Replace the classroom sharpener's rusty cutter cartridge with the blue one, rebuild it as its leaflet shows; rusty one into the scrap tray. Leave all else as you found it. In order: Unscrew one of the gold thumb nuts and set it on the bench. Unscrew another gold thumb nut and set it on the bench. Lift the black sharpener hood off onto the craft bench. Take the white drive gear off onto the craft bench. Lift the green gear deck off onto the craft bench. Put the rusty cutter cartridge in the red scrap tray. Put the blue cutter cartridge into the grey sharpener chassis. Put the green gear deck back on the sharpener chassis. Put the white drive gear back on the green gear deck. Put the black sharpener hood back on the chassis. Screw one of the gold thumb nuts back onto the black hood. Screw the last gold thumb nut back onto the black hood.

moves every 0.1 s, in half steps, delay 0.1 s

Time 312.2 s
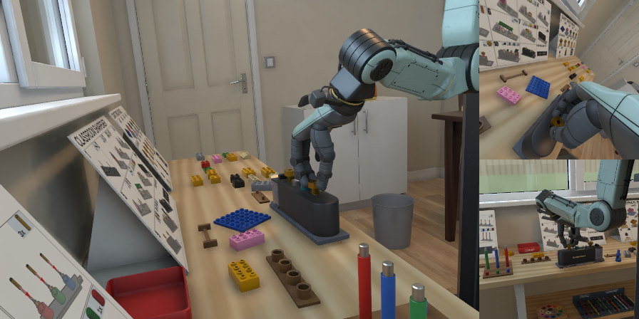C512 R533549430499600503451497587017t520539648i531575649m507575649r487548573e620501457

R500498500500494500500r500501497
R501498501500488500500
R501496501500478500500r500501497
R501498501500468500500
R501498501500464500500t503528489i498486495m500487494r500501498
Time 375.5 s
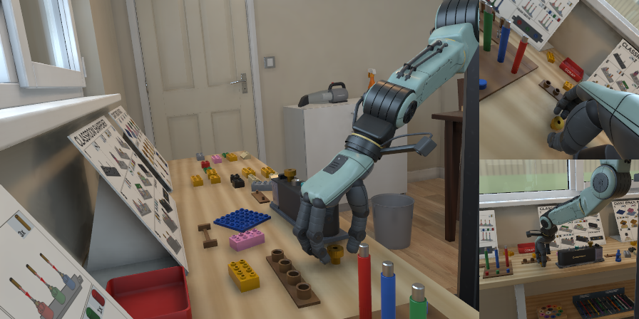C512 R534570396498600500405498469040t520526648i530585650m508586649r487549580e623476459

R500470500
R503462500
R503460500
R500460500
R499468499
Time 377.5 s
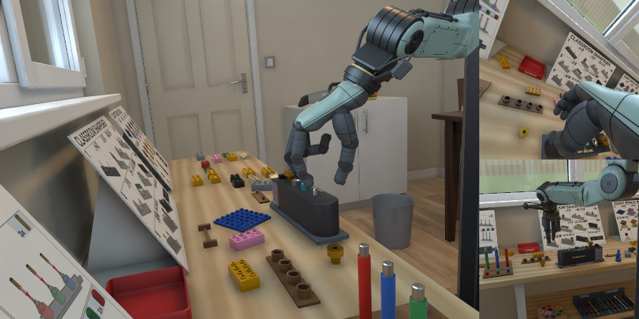C512 R532541408497600501402497518035t519529649i530584650m508584649r487549580e629476463

R494500531500536500500
R494500531501536501500
R494500534501536499500
R495500532501534499500
R494500531501534499500
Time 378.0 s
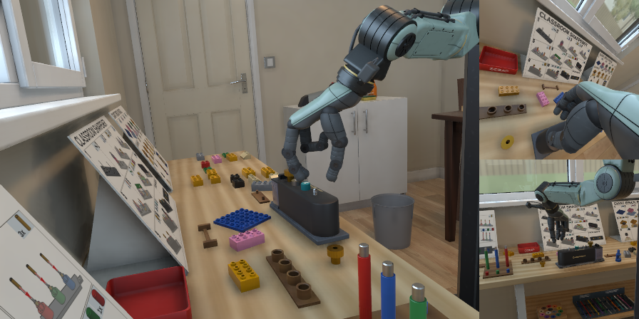C512 R531541417498600501413498550036t519528649i530584650m508584650r487549580e626476461

R492500532501536499500
R492500532503536500500
R494502531501536501500
R494500531500536500500
R494500534501534499500
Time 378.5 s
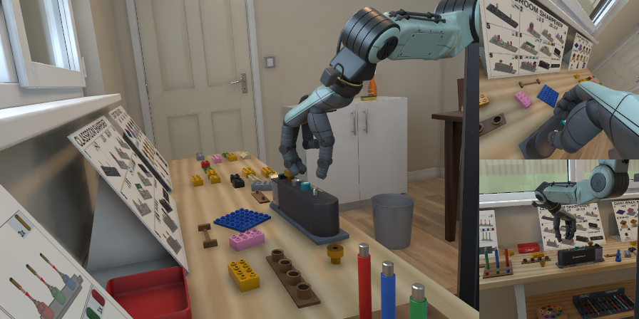C512 R529541426498600502436498576036t519528649i530584650m508584650r487549580e621475458

R494500534501534499500
R494500531500536500500
R495500530500536500500
R494498531501536499500
R494500531501534499500
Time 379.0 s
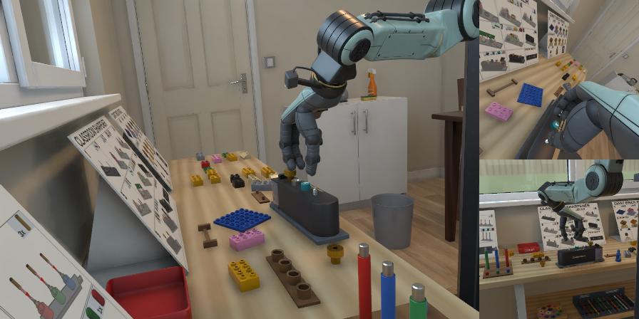C512 R528541435500600502465498594036t519528649i530584650m508584650r487549580e615474455

R492500532500534500500
R494500534501536499500
R494500531501536499500
R494500531500536500500
R492500532500534500500
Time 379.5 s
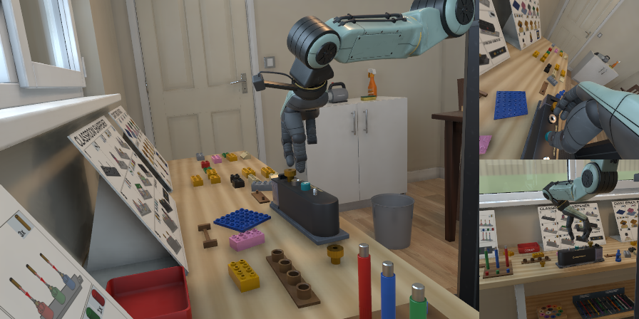C512 R526541444501600502499498600036t519528649i530584650m508584650r487549580e607472453

R495500532501534499500
R494500531501536499500
R494500531500536500500
R494500531500536500500
R495500532501534499500
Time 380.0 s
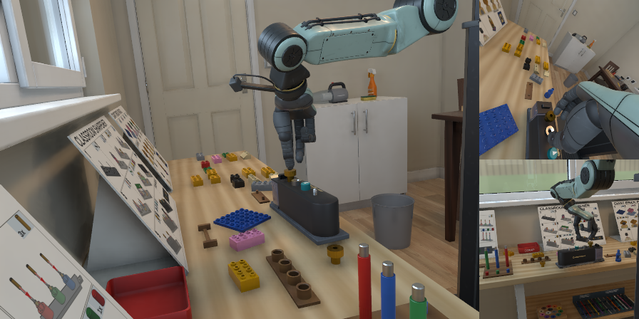C512 R525541453501600502532498595036t519528649i530584650m508584650r487549580e598469453

R494500531501534499500
R497508523500536500500
R497514514500534500500
R497520506500528500500
R499522501500522500500
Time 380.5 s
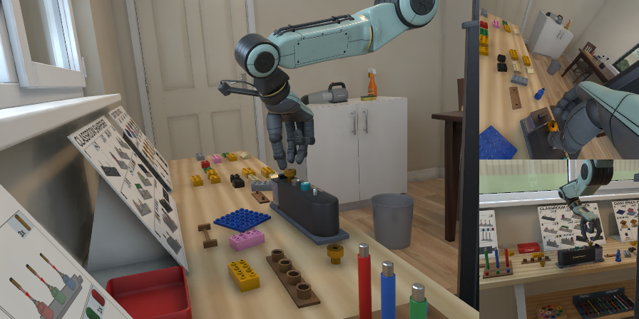C512 R524544460502600501561498579036t519528649i530584650m508584650r487549580e589465455

R500520500500512500500
R500516500
R500512500
R500508500
R500504500
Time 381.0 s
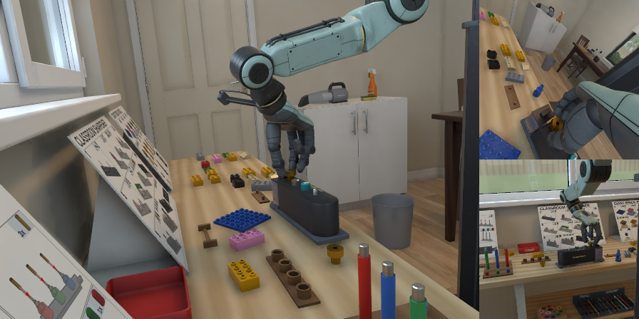C512 R524549460502600501567498574036t519528649i530584650m508584650r487549580e584463454

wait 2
Rt500503500i500498500m500499500
Rt500506500i500495500m500496500
Rt500506500m500496500
Rt500505500i500495500m500496500
Rt500504500i500495500m500496500
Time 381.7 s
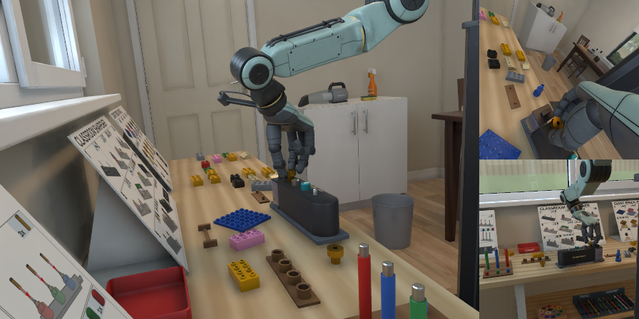C512 R524549460502600501567498574028t519533649i530580650m508581650r487549580e584463454

Rt500504500i500495500m500496500
Rt500499500i500495500m500496500
Rt500502500i500499500m501500500
Rt502516496i499493498m500494498r500500498
Rt503530489i498487495m499488494r500500496
Rt504538484i497482493m499483492
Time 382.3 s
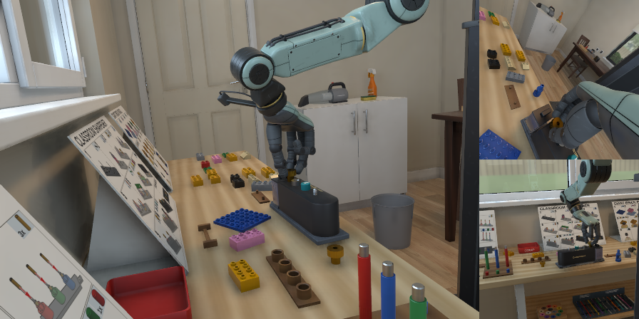C512 R524549460502600501567498574020t519537649i531575650m509577650r487549580e584463454

Rt505536484r500500496
Ri497482493m499483492r500500497
Rr500500497
Rt505536485m499483493r500501497
hold
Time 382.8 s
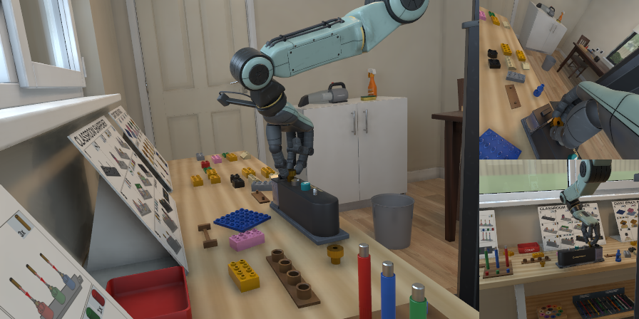C512 R524549460502600501567498574016t519539648i531574650m508576649r487549573e584463454

Rr500501497
R501498501
Rr500501497
hold
hold
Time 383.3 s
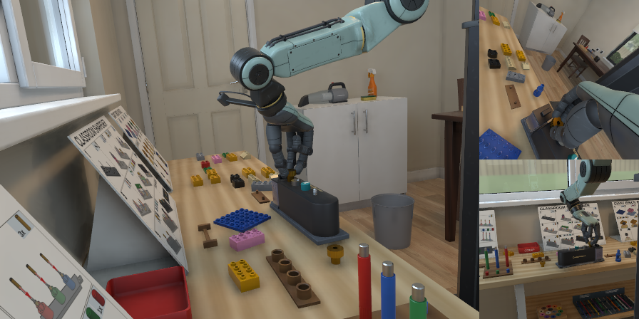C512 R524549460502600501567498574016t519539648i531574650m508575649r487550569e584463454

R500498500500488500500
R501498499500474500500
R503498500500460500500
R501498501500448500500
R500498500500442500500
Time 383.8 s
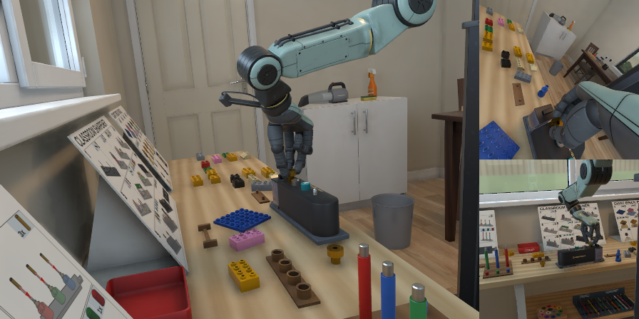C512 R524549459502600501553497585016t521539649i531574650m508575649r487551568e589465454

R500498500501442501500
R501498501500442503500
R501498501500442503500
R501498501501442501500t502536484r500501499
R500498500500440500500
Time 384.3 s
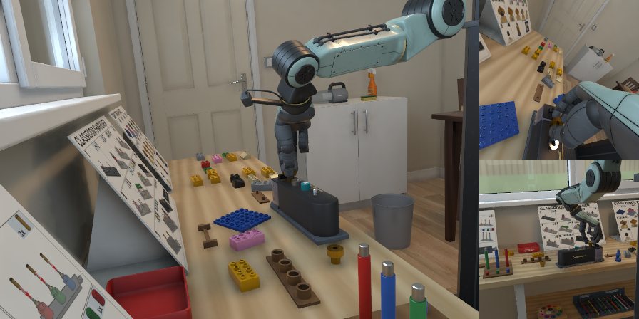C512 R524549459501600502500498600016t521539649i531574650m508574649r487551568e606472457

R501498501500440500500
R501498501500442503500
R501500501500442503500
R501500501499442501500
R501500501499442501500
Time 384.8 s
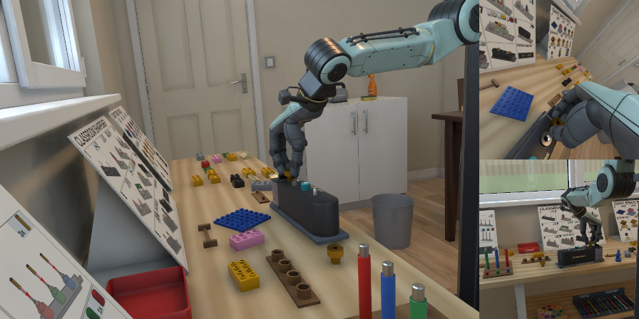C512 R524549459500600503447497585016t521539648i531574650m508575649r487552567e623476464

R501500501499442501500
R500500503499444501500
R500500503499444501500t501536485
R500498503499448501500
R500498503499452501500
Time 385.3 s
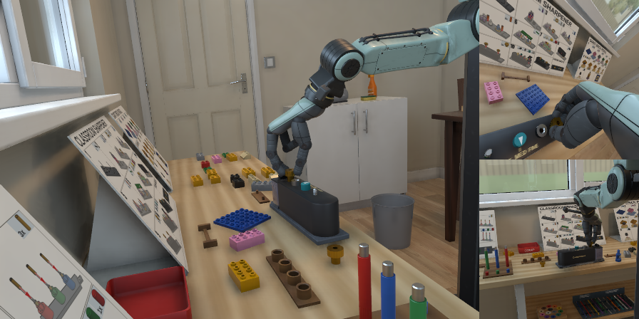C512 R524549459499600502410498545016t521539648i531574650m508574649r487552567e636477468

R500500503500454503500
R500500503499456501500
R500500503500458500500
R499500501500458500500
R499500501499458501500
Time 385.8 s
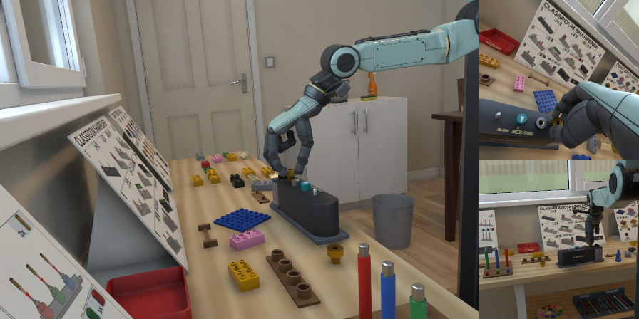C512 R524549459498600501400498502016t521539648i531574650m508575649r487552567e640476468

R500500503497456500500
R500500503499456499500
R499500501500454500500
R499500501499452499500t500535485i497481493
R499500504499448499500
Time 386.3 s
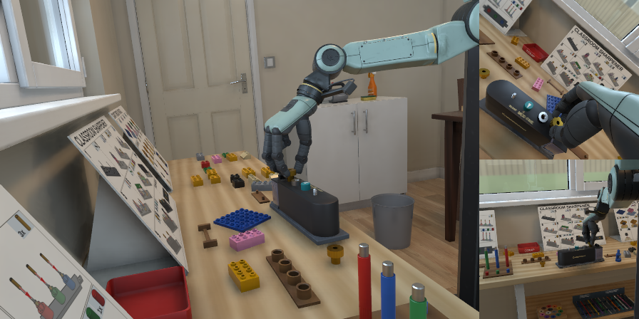C512 R525549459497600501408498461016t520539648i531574650m508575649r487552567e636477467

R497500503499444499500
R497500503499444499500
R497500503499442499500
R497500503499442499500
R497500503499442499500
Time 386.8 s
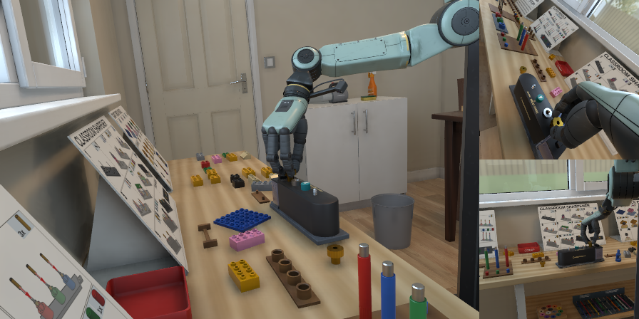C512 R525549459497600499440498420016t519539648i531574650m508575649r487552567e623476470

R497500503499442499500
R496500501500442497500
R496500501501442499500
R496500501500442500500
R497500500499442499500
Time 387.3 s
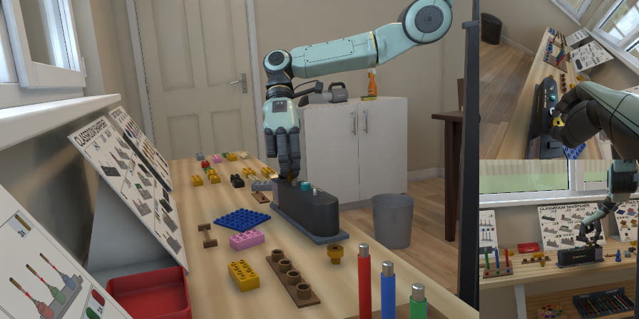C512 R525549459498600498491498400016t519539648i531574650m508575649r487552567e606472473

R497500500500442497500
R497500500500442497500
R497500500501442499500
R497500500501442499500
R497500500501446499500
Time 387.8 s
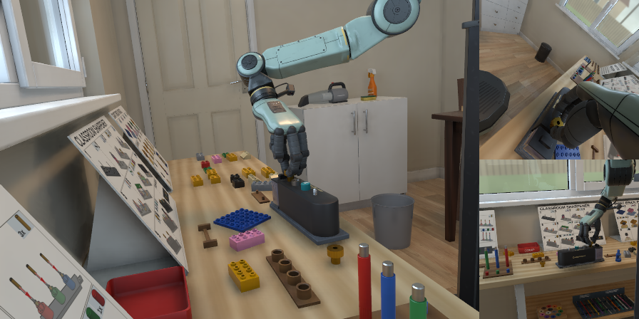C512 R525549460500600497545498411016t518539648i531573650m508575649r487552567e588466474

R497500500501458499500
R499500499500474497500
R499500499499488499500
Rt504535485
hold
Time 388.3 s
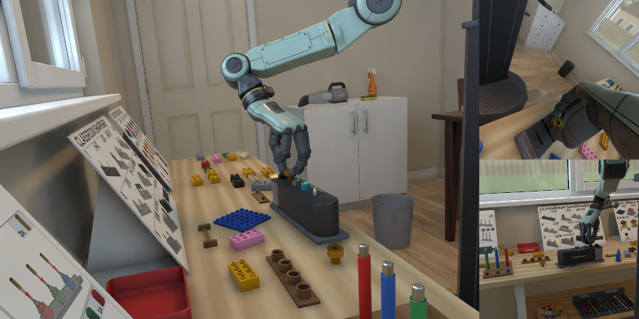C512 R525549460501600497572497430016t518539648i531573650m508575649r487552567e579461472

hold
Rt502520493i498490496m500490496
Rt500502500i500499500m500499500
Rt500499500i500501500m500501500
hold
Ri500501500m500501500
Rt500500499m500501500
Rt499496500i500504500m500504500
Rt500491500i499509500m500509500r500498505
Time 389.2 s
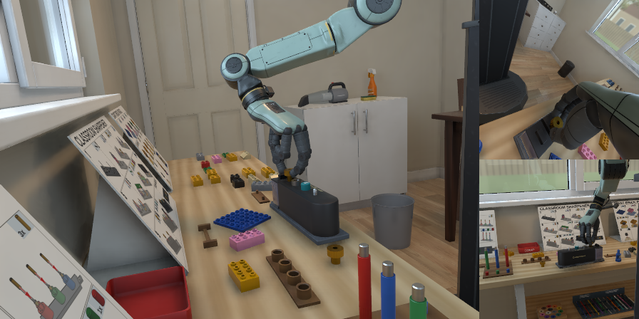C512 R525549460501600497572497430022t519536648i532576650m508578650r487552567e579460472

Rt500491500i499510500m500509500r500496508
Rt501495500i499505500m500504500r500498509
Rm500499500r500499507
Ri500499500
Rr500500502
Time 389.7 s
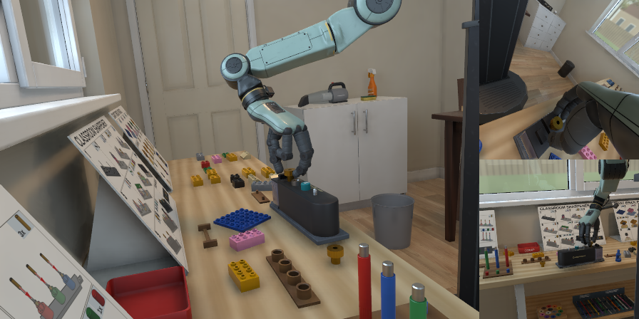C512 R524549460501600497572497430039t519527648i531585650m508585650r487548578e579460472

Rr500500501
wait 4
R501496499
R503492497501502501500
R501494499501518501500
R501498499500536500500
R500500500499556499500
